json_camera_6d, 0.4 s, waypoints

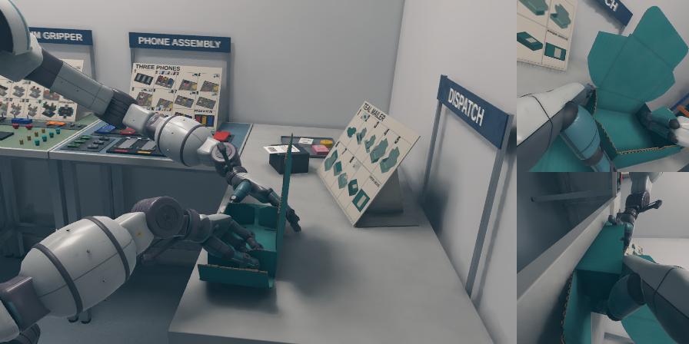R -13 196 1054, 79 61 8, 20 -38 90, 0, tips 19 48 152, 28 65 153, 7 65 154. L -18 134 1245, -17 77 -62, -99 -11 12, 119, tips 19 31 144, 34 -172 125, 5 -179 136. Base. Camera 1447, 4 -93 -36
{"right": {"position": [-0.013, 0.196, 1.054], "rotation": [-0.581, 0.694, 0.425, 0.203, -0.382, 0.901], "gripper": 0.000, "thumb": [0.019, 0.048, 0.152], "index": [0.028, 0.065, 0.153], "middle": [0.007, 0.065, 0.154]}, "left": {"position": [-0.018, 0.134, 1.245], "rotation": [-0.026, -0.634, -0.773, -0.986, -0.112, 0.125], "gripper": 0.119, "thumb": [0.019, 0.031, 0.144], "index": [0.034, -0.172, 0.125], "middle": [0.005, -0.179, 0.136]}, "base": [0.000, 0.000, 0.000]}

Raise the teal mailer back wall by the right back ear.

{"right": {"position": [-0.013, 0.199, 1.056], "rotation": [-0.588, 0.688, 0.424, 0.202, -0.383, 0.901], "gripper": 0.000, "thumb": [0.023, 0.070, 0.143], "index": [0.029, 0.052, 0.148], "middle": [0.007, 0.055, 0.149]}, "left": {"position": [-0.018, 0.134, 1.244], "rotation": [-0.023, -0.633, -0.774, -0.987, -0.110, 0.120], "gripper": 0.119, "thumb": [0.022, 0.015, 0.151], "index": [0.032, -0.167, 0.131], "middle": [0.005, -0.163, 0.148]}, "base": [0.000, 0.000, 0.000]}
